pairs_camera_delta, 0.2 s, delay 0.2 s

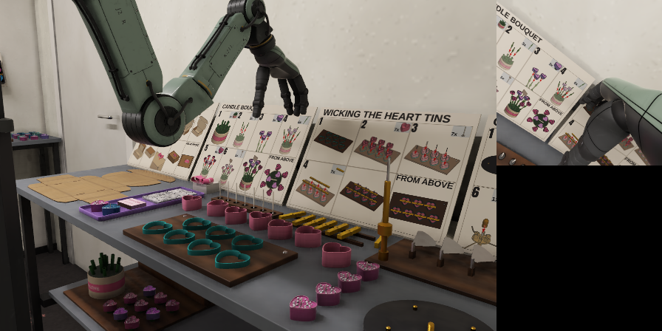R 71 -143 1110, 0 98 18, 72 -13 69, 115, tips 19 -13 148, 27 125 149, 5 126 150, -16 126 145. Base. Camera 329, 0 -98 -19

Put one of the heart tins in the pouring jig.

position x=-3 y=-2 z=-3 rotation rx=+0.2 ry=+0.0 rz=-0.2 | base forward=-74 left=+0 turn_left=+0.0
